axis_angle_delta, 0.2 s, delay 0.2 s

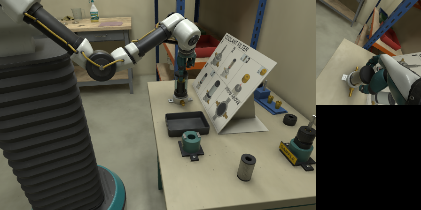R 563 -227 131, 0 0 -100, 54 84 0, 65, tips 17 6 125, 24 86 126, 6 86 125, -10 41 57, -22 40 52. Base. Camera 109 -951 491, 36 78 -52, 90 -43 -2

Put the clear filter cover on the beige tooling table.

position: -0.1 0.1 0.1; rotation: 0.00 0.00 -1.00 51.8; gripper: 6.7; thumb: -0.1 -0.1 0.0; index: -0.1 0.1 0.0; middle: 0.0 0.2 0.0; ring: 0.0 -0.1 0.6; little: 0.0 -0.1 0.5
base: 0.0 0.0 0.0
